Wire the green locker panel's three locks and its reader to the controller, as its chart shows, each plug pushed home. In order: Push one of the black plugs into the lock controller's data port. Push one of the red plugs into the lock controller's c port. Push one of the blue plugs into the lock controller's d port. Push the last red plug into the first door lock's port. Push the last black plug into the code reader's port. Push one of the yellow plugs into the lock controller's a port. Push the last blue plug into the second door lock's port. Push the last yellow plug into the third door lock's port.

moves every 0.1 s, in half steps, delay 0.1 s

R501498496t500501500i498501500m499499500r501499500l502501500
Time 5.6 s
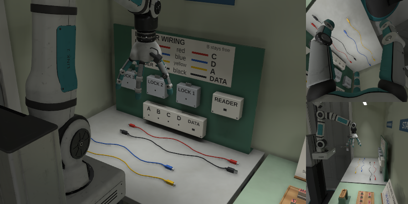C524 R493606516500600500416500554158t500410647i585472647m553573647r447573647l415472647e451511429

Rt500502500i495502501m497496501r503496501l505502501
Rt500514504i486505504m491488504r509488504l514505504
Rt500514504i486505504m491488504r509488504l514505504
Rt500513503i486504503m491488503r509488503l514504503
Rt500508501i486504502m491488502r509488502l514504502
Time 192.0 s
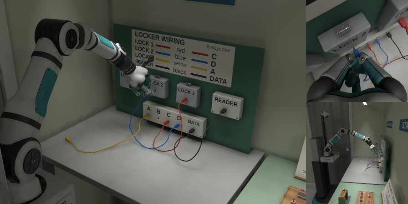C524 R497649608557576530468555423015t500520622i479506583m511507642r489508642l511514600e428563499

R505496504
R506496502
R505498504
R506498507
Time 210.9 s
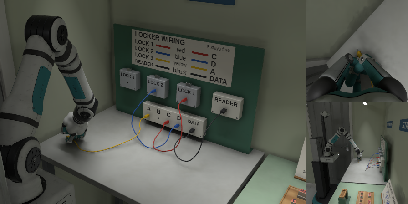C524 R408691585454574549551567446033t500520622i479506583m516522647r485522647l511514600e422560498

hold
Rt500507489m496495500r503495500
Rm495494499r505493498
Rm494491497r507491496
Rm493490495r507490494
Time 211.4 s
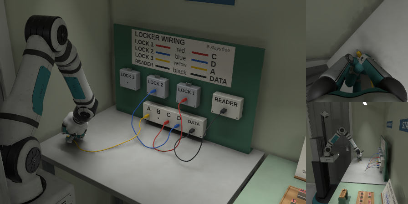C524 R408691585454574549551567446026t500520621i479506583m513517646r488517646l511514600e422560498

Rt500507487m492490493r508490493
Rt500508486m491491493r508491493
Rr511493493
Rt500507489r513497494
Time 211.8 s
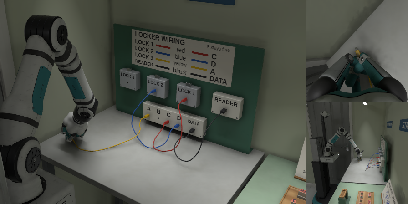C524 R408691585454574549551567446015t500520621i479506583m511510643r490507641l511514600e422560498

Rr510502498
R501498498m493494495r502508504
Rm495492494r498509506
hold
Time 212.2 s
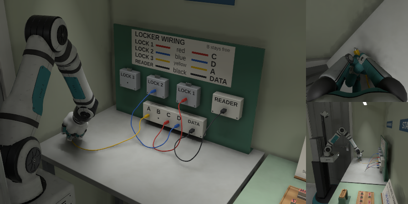C524 R408691585454574549551567446009t500520621i479506583m510511644r497502636l511514600e422560498

hold
hold
Rt500507489
hold
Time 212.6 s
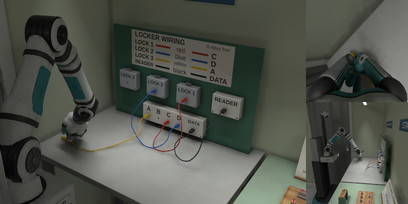C524 R408691585454574549551567446010t500520621i479506583m507504639r495509642l511514600e422560498

Rm505512507r493507503
Rm504512506
Rt500507487m504511505r493507503
Rt500507486m505509503r494508503
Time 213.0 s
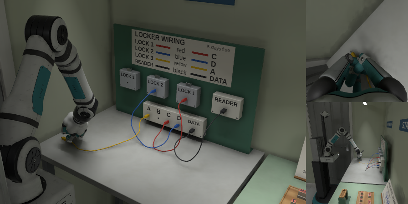C524 R408691585454574549551567446020t500520622i479506583m510513644r489515644l511514600e422560498

Rm506508503r493510504
Rt500507489r492511505
Rr492511504
Rr492511505
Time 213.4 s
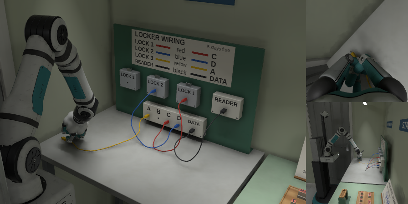C524 R408690585454574549551567446030t500520621i479506583m515521646r486518645l511514600e422560498

Rt500507488r492511504
Rt500507487r492511504
Rt500508486
Rt500508484r493512504
Rt500508485
R500498496t500507488r494511504
R502484494t500507489r495511504
R508470490r496508503
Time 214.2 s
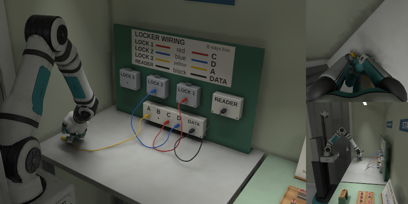C524 R408690585454574549551567446032t500520620i479506583m515521646r485522645l511514600e422560498

R519462479500500500500r499502502
R523464473t500507487r502495499
R520474476t500508485r503493498
R513484484t500508484r503494498
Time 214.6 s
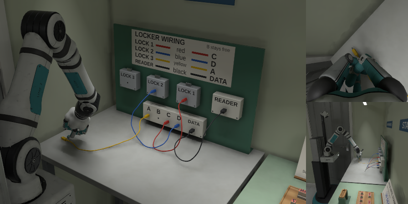C524 R412683580454574549551567446036t500519622i479506583m515521646r482527648l511514600e422555490

R505492491t500508483r502496499
hold
Rt500508488
hold
hold
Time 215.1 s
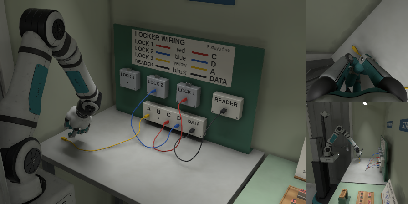C524 R413681579454574549551567446032t500520621i479506583m515521646r484521647l511514600e423554489

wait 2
R486506503500494500500t500507486
R470514510500488500500
R464518514500486500500t500507489
R464520514500486500500
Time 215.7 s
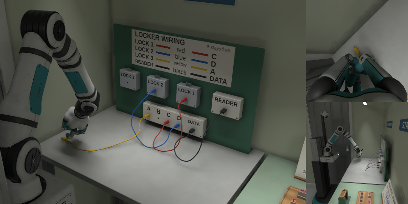C524 R408684581451574545555567450032t500520621i479506583m515521647r484521647l511514600e422557493

R471522508500488500500
R481522504500492500500t500507488
R491520501t500507487
R498516499t500508486
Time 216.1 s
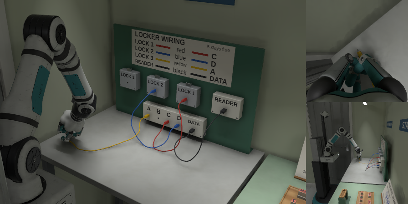C524 R403690583448575541558567453032t500520621i479506583m515521647r484521647l511514600e421560498

R501510498
Rt500507489
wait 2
Rm496495500r504495500
Rt500507487m494492497r506491497
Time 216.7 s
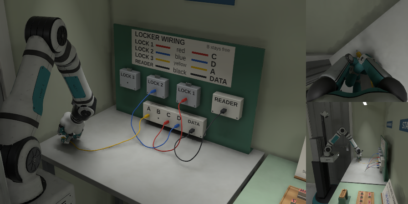C524 R403691583448575542558567453032t500520621i479506583m515521647r484521647l511514600e421561499

Rt500508486m493491496r507491496
Rm493490494r507490494
Rt500507489m491491493r509491493
Rm489493493r511493493
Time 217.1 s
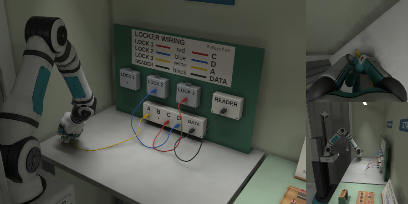C524 R403691583448575542558567453021t500520621i479506583m512513644r488513644l511514600e421561499

Rm487495493r513495493
Rm486497494r514497494
Rt500507487
Rt500508486m487494493r510503499
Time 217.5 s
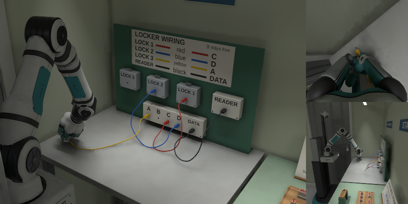C524 R403691583448575542558567453014t500520622i479506583m511510643r491505640l511514600e421561499

hold
hold
hold
hold
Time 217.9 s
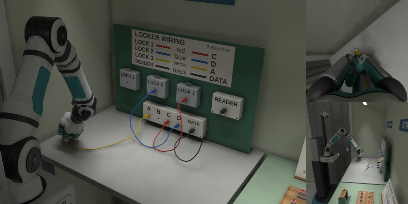C524 R403691583448575542558567453009t500520621i479506583m506514644r498501636l511514600e421561499

R501478498502502501500
R504458500503504499500
R522450511507518494500
R536450523511534489500
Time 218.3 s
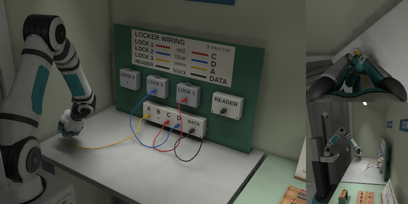C524 R403687583449574543557567453009t500520621i479506583m506514644r498501636l511514600e421559496

R544454526510542487500
R547458527510544485500
R549460530508546484500
R548462531506546485500
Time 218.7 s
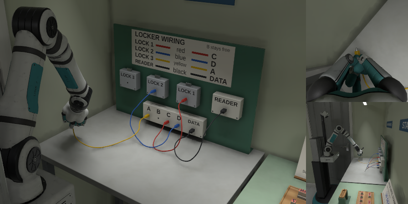C524 R415676591475574562547566441009t500520621i479506583m506514644r498501636l511514600e416551486

R552460533501544486500
R554460532500544489500
R552460533499542491500
R545462533501540492500
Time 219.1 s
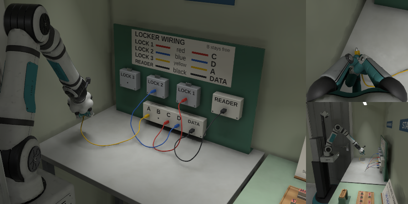C524 R427668598504575566530563428009t500520620i479506583m506514644r498501636l511514600e413550484

R546462535503542493500
R548460538505544493500
R549460539501546496500
R553462535500548500500
